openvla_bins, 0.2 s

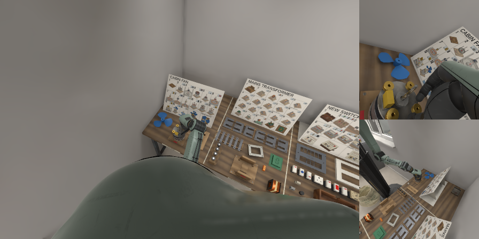R 29 59 1025, -2 50 87, -36 -81 46, 15, tips 21 33 149, 20 80 150, 8 53 89, -14 48 79. Base. Head -17 57. Camera 1001, 0 -54 -84

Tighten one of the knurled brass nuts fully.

128 128 128 128 122 117 18 128 133 128 128 125 128 128 128 128 128 128 128 128 128 128 128 128
